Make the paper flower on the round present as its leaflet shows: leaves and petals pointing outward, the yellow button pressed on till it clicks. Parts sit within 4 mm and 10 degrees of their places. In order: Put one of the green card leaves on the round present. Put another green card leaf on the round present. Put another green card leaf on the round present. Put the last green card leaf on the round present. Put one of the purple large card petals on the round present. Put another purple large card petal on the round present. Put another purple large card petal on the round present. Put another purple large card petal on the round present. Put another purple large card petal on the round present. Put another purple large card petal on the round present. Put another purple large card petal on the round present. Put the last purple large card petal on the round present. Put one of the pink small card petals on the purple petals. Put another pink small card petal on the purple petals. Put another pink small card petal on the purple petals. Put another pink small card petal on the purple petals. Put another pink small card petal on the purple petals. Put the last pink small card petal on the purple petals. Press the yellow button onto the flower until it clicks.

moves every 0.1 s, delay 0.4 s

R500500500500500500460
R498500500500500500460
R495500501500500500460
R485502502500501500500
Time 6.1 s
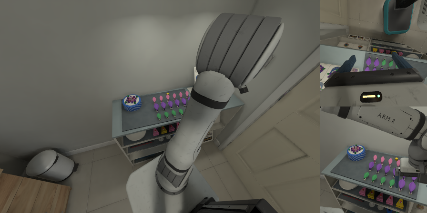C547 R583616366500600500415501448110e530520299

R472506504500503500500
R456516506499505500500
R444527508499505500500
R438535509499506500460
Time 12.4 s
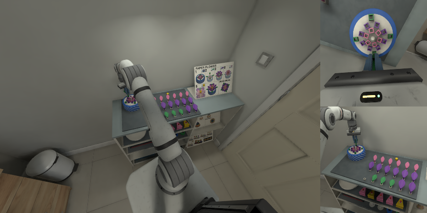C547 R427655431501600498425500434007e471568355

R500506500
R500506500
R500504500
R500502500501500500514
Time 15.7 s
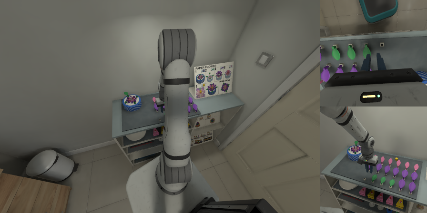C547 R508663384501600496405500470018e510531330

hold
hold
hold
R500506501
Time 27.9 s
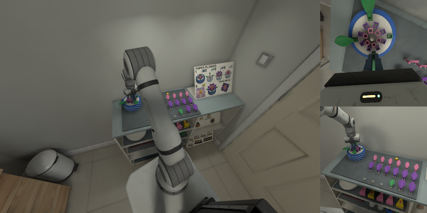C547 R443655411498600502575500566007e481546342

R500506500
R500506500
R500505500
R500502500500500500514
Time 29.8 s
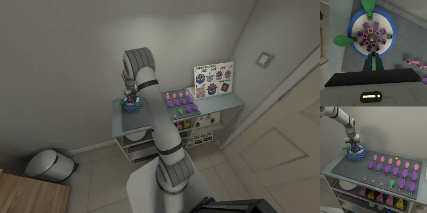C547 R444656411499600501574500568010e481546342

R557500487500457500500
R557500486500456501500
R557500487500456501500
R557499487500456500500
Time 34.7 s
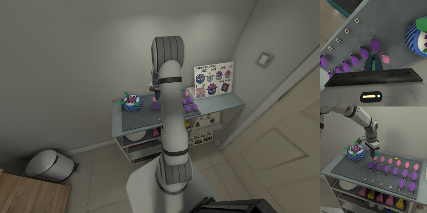C547 R489650412500600497406501534007e503538339

R449505521501517501500
R461508516501512501500
R478510510501507500500
R491510504500503500500
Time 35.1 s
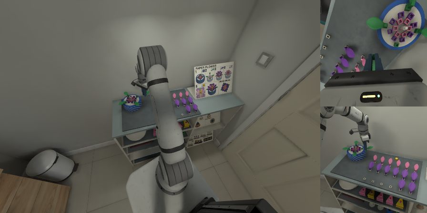C547 R462650423499600498421501561007e490547347

R498507501
hold
hold
hold
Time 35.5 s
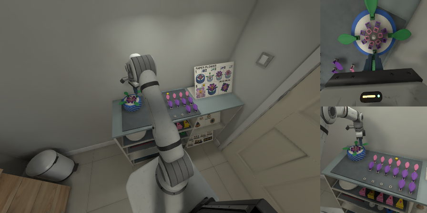C547 R445653429499600499433500574007e481557352

R501501500501500500500
R500503500
R500505500501500499500
R500506500
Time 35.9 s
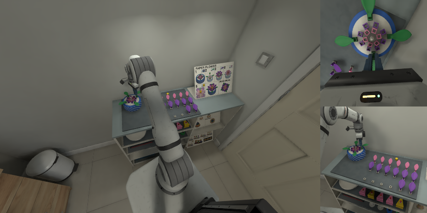C547 R444655429499600499434500575007e481558353

R500506500
R500505500
R500507500
R500506500
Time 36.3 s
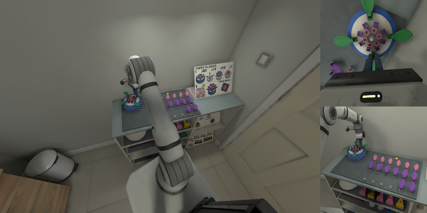C547 R444657430499600500434500575007e481558353

R500504500
R500502500500500500514
R500501500500500500503
hold
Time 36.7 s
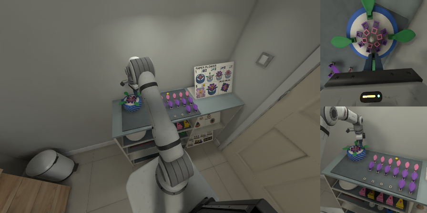C547 R444659429499600500434500575007e480559354

hold
hold
hold
hold
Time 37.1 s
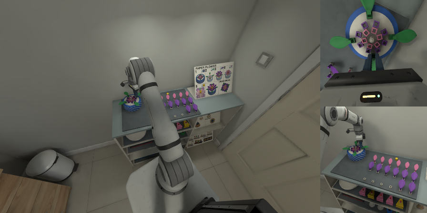C547 R444660430499600500434500575010e480559354

R500494500
R501488499
R506485498500499500500
R514486496500496500500
R529491491499492501500
R543496486499488501508
R556499482500485500500
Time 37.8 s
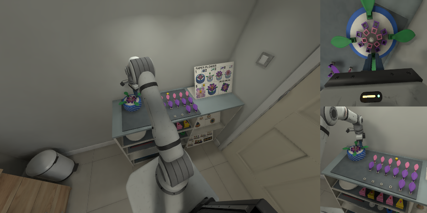C547 R445658429499600500434500575010e480558354

R562500480500483500500
R565500479499482500500
R566499479499482500500
R565499479499482500500
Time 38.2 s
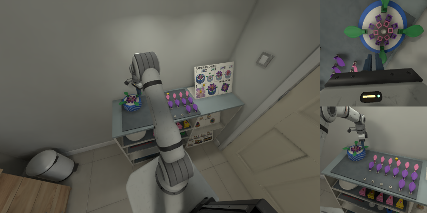C547 R456654426499600499426500568011e487551350

R565499478499482500500
R566500479499482500500
R566500479499482500500
R565500480499482499500
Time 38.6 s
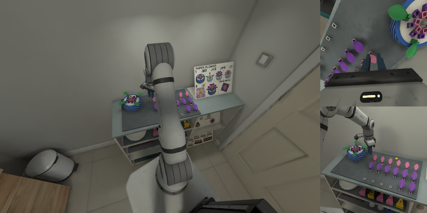C547 R482654418499600499412499547018e500542344

R565500479499482499500
R565501480499482499500
R565503480499482500500
R564513480499482500500
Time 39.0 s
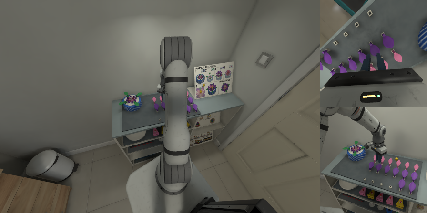C547 R510654409498600497403499522018e513536339

R561523481500483499500
R550531484500486499500
R537532488499489499500
R521524494499494499500
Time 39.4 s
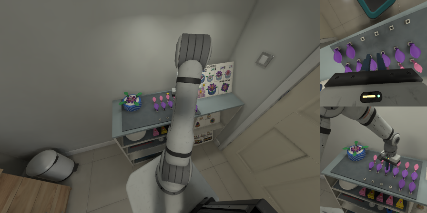C547 R537655401499600496400499496018e525534335

R509514498
R502505500
hold
hold
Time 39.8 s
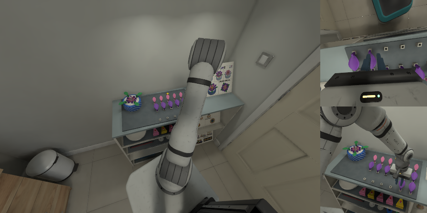C547 R558666394500600496403499476018e536539338

R500506501
R501511501500499500500
R501511501
R500506500500500500482
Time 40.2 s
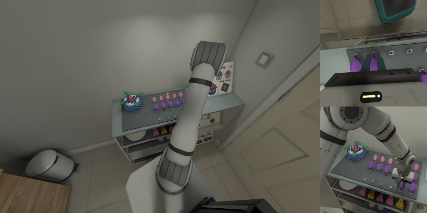C547 R561670394501600495403500474018e538541340

hold
R500501500
hold
hold
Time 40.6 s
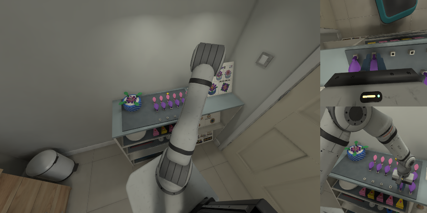C547 R561673394501600495404500473018e539543342

hold
R500500500
R500496500
R499490501
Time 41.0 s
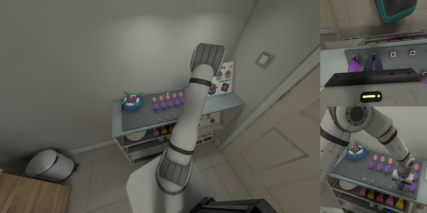C547 R561674394501600495404500474007e539543342

R495475502
R488462504
R474454507
R460454511500499500500
R448463515
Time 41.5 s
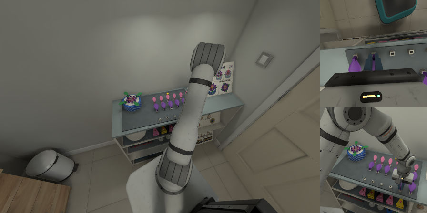C547 R560671394501600495404500474007e538542341

R440475517501499501500
R437487518
R436495518500499501500
R436500518
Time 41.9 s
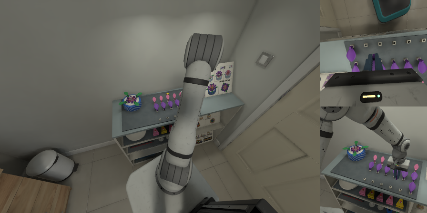C547 R548652398502600496404501473007e530534333

R436501518501499501500
R436501518
R436501518
R436501518500499500500
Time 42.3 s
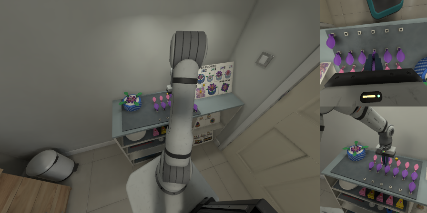C547 R522647405502600496404500472007e518532333

R436501518
R436500518501499501500
R437500518501499501500
R437500518501499501500
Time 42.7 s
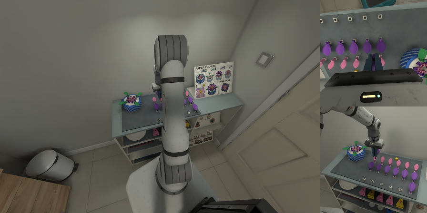C547 R495648412501600497404500471007e507536337

R436501518
R437501518501499501500
R439502517
R448506515
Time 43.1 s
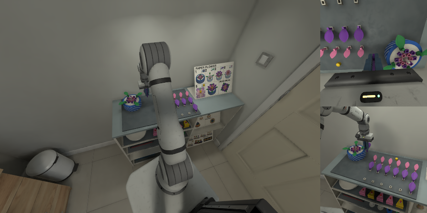C547 R468648419501600497405501469007e495542343

R458512512
R474514508500499501500
R487511503
R496505501
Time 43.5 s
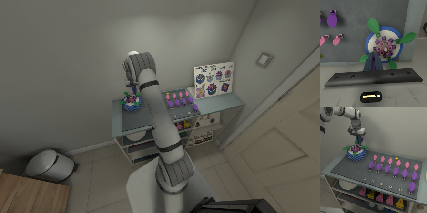C547 R442648426501600498405500468007e481553349

R499501500501500500500
hold
R501500500
hold
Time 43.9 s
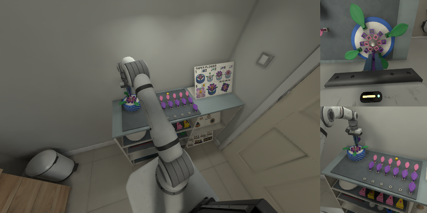C547 R432653429500600498405500467007e474562353

hold
hold
R501500499
R501502498
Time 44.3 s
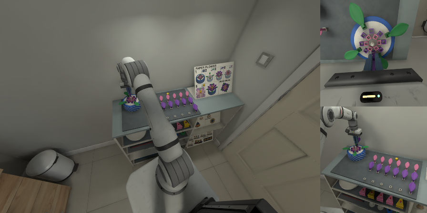C547 R432653429500600499405500467007e474562353

R501504499
R500505500
R500506500
R500506499
R501507499
R501505500
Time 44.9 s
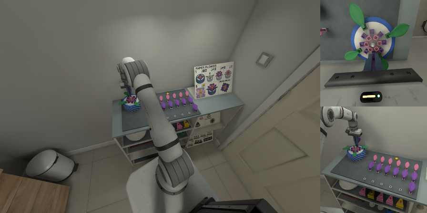C547 R432654428500600499405500467007e474562353

R500503500
R500501500500500500515
R500500500500500500503
hold
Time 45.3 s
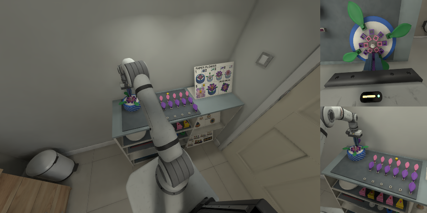C547 R432657428500600499405500467007e474563354

hold
hold
hold
hold
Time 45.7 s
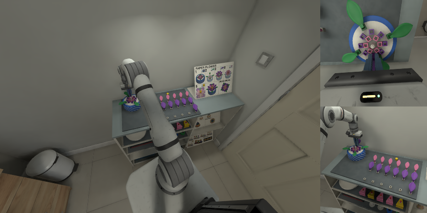C547 R432658428500600498405500467008e474563354

R501494500
R503489499
R509486498
R518487496
R534491493500501500500
